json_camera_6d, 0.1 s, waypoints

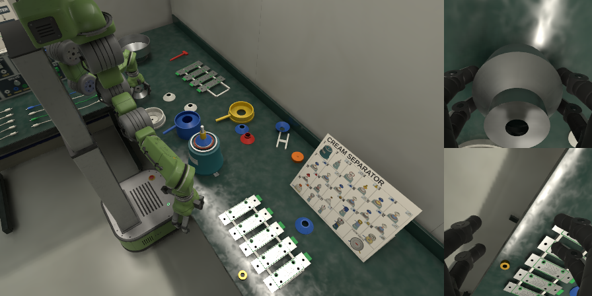R -115 242 1014, 2 64 77, 42 -70 57, 79, tips 19 -47 147, 18 48 147, -18 48 147, -18 -48 147. L -491 -317 1715, 2 64 77, 71 -55 44, 82, tips 18 49 147, 18 -50 146, -18 -50 146, -18 49 146. Base. Camera 1919, -2 -64 -77
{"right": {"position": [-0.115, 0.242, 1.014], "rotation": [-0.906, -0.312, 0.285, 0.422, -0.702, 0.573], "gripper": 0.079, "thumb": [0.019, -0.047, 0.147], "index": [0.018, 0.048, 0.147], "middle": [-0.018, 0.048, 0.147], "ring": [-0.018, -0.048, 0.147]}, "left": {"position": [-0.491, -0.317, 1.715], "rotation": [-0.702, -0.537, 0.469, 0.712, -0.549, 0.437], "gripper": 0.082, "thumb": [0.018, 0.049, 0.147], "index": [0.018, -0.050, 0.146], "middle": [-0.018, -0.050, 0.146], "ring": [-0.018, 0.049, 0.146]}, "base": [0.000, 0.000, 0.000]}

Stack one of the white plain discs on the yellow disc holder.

{"right": {"position": [-0.115, 0.242, 1.014], "rotation": [-0.906, -0.312, 0.284, 0.422, -0.702, 0.574], "gripper": 0.079, "thumb": [0.019, -0.047, 0.147], "index": [0.018, 0.048, 0.147], "middle": [-0.018, 0.049, 0.146], "ring": [-0.018, -0.048, 0.147]}, "left": {"position": [-0.491, -0.317, 1.715], "rotation": [-0.694, -0.545, 0.470, 0.720, -0.544, 0.431], "gripper": 0.050, "thumb": [0.018, 0.037, 0.147], "index": [0.018, -0.022, 0.144], "middle": [-0.018, -0.022, 0.144], "ring": [-0.018, 0.021, 0.143]}, "base": [0.000, 0.000, 0.000]}
